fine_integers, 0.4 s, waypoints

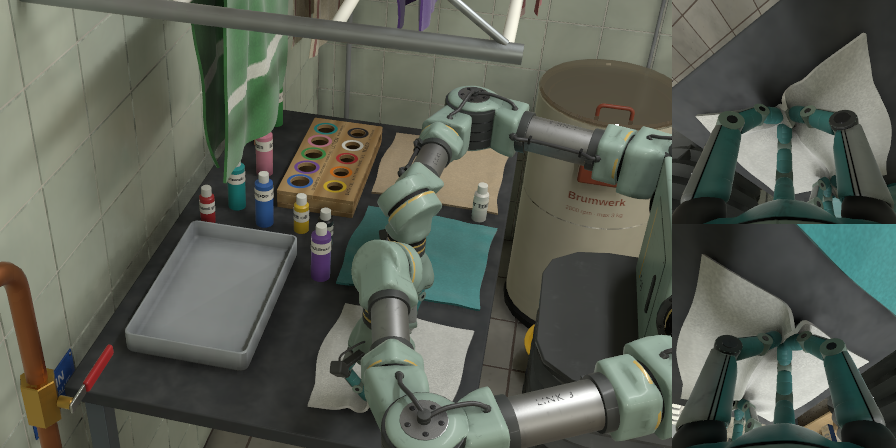R 457 -37 14, 0 0 -100, -100 0 0, 1, tips 0 -12 143, 5 5 142, -5 4 141. L 459 129 13, 0 0 -100, 100 -1 0, 7, tips 0 15 143, 9 -4 141, -8 -4 140. Base. Camera 313 1123 1027, 18 -80 -57, -97 -23 3
45682,-3689,1419,-22150,22243,40,100,0,-1169,14312,492,533,14161,-532,383,14109,45880,12929,1329,-22263,-22136,-26,656,0,1456,14290,905,-406,14073,-848,-398,14029,0,0,0

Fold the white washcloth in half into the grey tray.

45684,-3741,1323,-22159,22262,40,1877,0,1015,12915,-1918,-1072,11950,1842,-1027,12021,45851,13387,935,-22249,-22129,-11,0,0,1136,14316,572,-317,14134,-669,-376,14186,-7,-4,2
